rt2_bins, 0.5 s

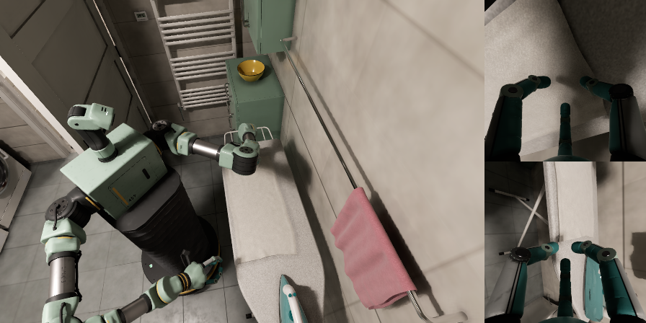R 477 -17 975, 23 78 -58, 86 12 50, 25, tips 0 -20 146, 17 10 147, -18 10 146. L 266 504 920, 0 0 -100, -72 69 0, 53, tips 0 35 147, 30 -17 146, -30 -17 146. Camera 746 -144 2005, -38 47 -80, 81 58 -4

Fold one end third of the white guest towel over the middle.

0 128 128 128 128 128 128 210 128 128 128 128 128 128 128 128 128 128 128 128 128 129 127 159 128 128 128 128 128 128 128 128 128
